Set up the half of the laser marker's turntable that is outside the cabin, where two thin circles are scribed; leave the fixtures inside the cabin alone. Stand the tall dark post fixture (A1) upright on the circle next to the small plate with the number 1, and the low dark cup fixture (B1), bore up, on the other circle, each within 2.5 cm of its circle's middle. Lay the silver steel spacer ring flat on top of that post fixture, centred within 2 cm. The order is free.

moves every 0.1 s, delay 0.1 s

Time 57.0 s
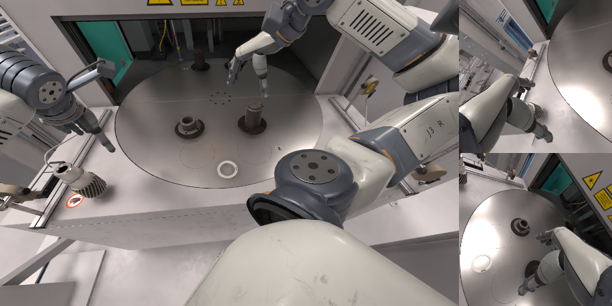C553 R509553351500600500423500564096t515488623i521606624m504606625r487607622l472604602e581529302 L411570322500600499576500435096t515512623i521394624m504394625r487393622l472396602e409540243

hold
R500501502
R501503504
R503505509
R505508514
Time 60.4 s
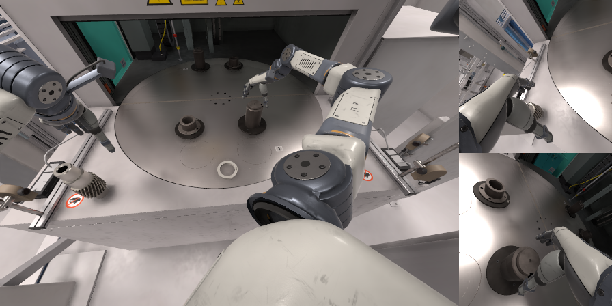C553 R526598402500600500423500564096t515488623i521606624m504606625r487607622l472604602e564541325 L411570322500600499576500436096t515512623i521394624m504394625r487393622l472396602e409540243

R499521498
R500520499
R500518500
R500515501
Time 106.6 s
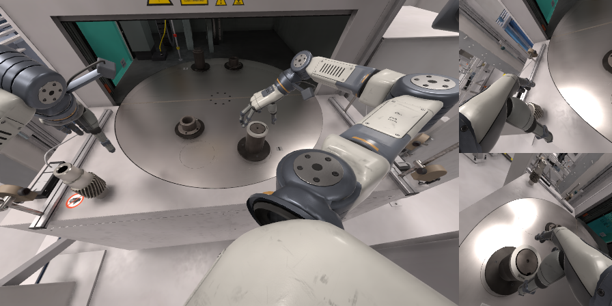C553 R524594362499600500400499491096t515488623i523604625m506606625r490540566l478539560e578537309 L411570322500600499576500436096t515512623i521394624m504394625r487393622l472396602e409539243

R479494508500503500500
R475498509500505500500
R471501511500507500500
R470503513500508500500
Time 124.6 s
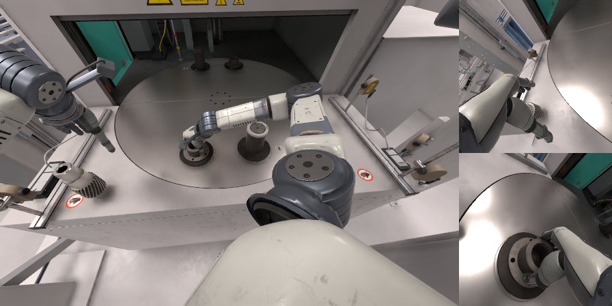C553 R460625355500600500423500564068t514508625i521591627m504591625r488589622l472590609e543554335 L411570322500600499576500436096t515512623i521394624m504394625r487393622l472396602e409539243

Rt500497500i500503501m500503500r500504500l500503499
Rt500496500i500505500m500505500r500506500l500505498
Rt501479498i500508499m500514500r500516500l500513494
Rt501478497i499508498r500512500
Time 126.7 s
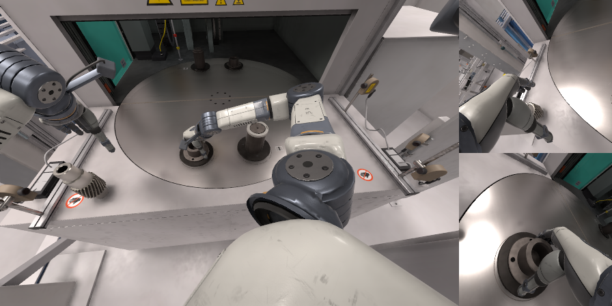C553 R460624355500600500423500564096t515488623i521606624m504606626r488607622l472604602e544554335 L411570322500600499576500436096t515512623i521394624m504394625r487393622l472396602e409539243

R501486501
R500482500
R500478500
R500474500
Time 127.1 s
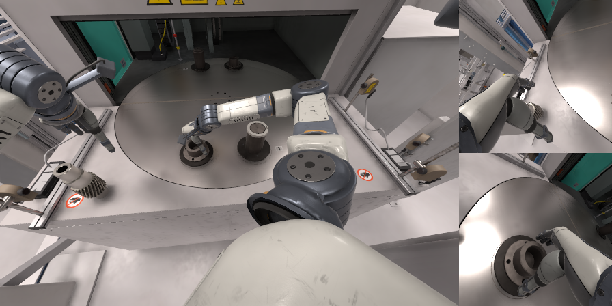C553 R461618355500600500423500564096t515488623i521606624m504606626r488607622l472604602e545552334 L411570322500600499576500436096t515512623i521394624m504394625r487393622l472396602e409539243

R501472500
R502470500
R503468501
R505467502
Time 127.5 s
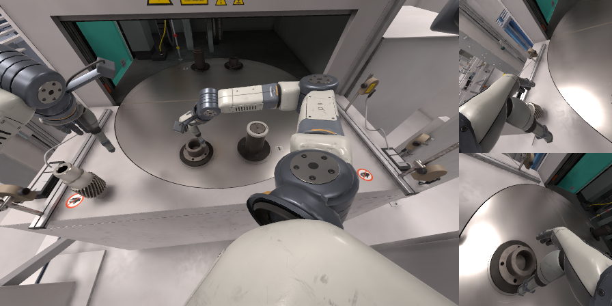C553 R461605355500600500423500564096t515487623i521606624m504606626r488607622l472604602e548549334 L411570322500600499576500436096t515512623i521394624m504394625r487393622l472396602e409539243

R508466503
R510466504
R512467506
R512469507
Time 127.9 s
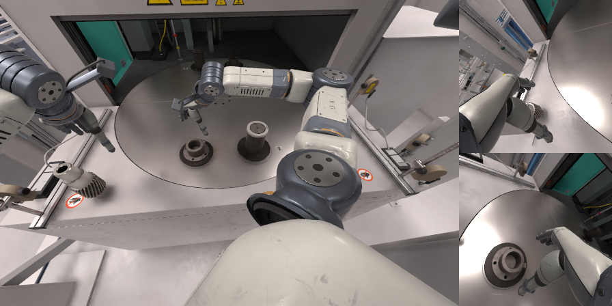C553 R465590357500600500423500564096t515487623i521606624m504606626r488607622l472604602e551545333 L411570322500600499576500436096t515512623i521394624m504394625r487393622l472396602e409539243

R513469507
R514471506
R514474506
R511477505
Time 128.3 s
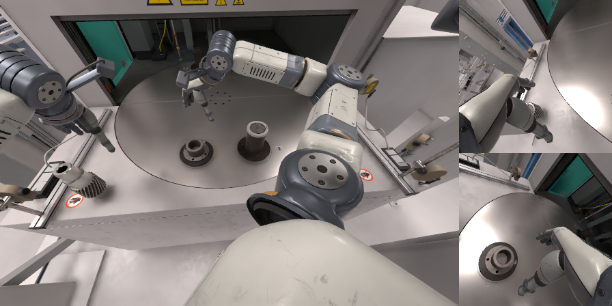C553 R471577359500600500423500564096t515487623i521606624m504606626r488607622l472604602e555542331 L411570322500600499576500436096t515512623i521394624m504394625r487393622l472396602e409539243

R508480504
R506484503
R506487502
R505490502
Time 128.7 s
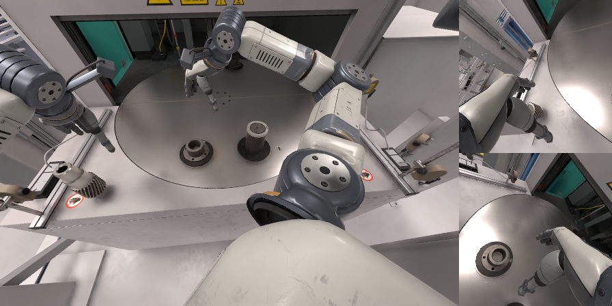C553 R475568361500600500423500564096t515487623i521606624m504606626r488607622l472604602e556541330 L411570322500600499576500436096t515512623i521394624m504394625r487393622l472396602e409539243

R503494502
hold
R500499500
hold
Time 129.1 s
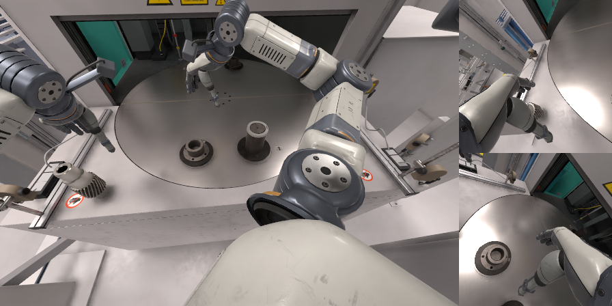C553 R476566362500600500423500564096t515487623i521606624m504606626r488607622l472604602e556541330 L411570322500600499576500436096t515512623i521394624m504394625r487393622l472396602e409539243

hold
hold
hold
hold
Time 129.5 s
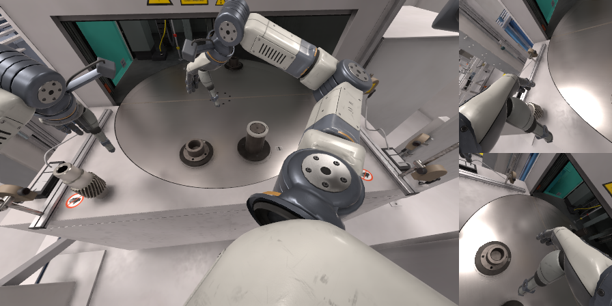C553 R476566362500600500423500564096t515487623i521606624m504606626r488607622l472604602e556541330 L411570322500600499576500436096t515512623i521394624m504394625r487393622l472396602e409539243

hold
hold
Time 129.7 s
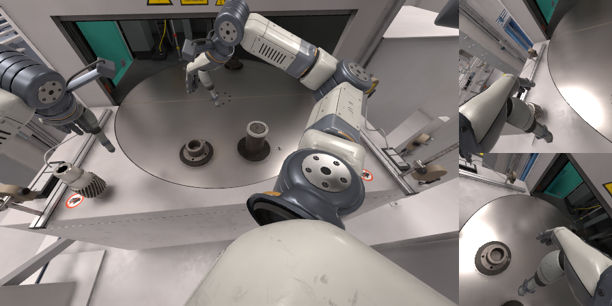C553 R476566362500600500423500564096t515487623i521606624m504606626r488607622l472604602e556541330 L411570322500600499576500436096t515512623i521394624m504394625r487393622l472396602e409539243

hold
hold
hold
hold
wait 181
done
